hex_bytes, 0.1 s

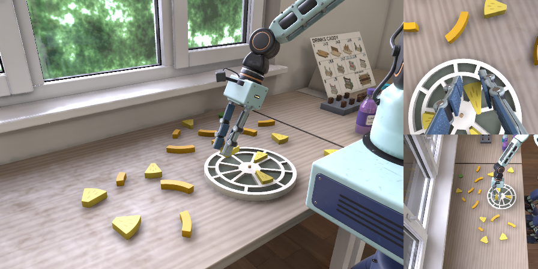R 58 378 752, -36 91 -21, -51 0 86, 32. Base. Camera 466, 0 42 91, 100 0 0

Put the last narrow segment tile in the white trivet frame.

85975484480D7FA7B6CD0800800800
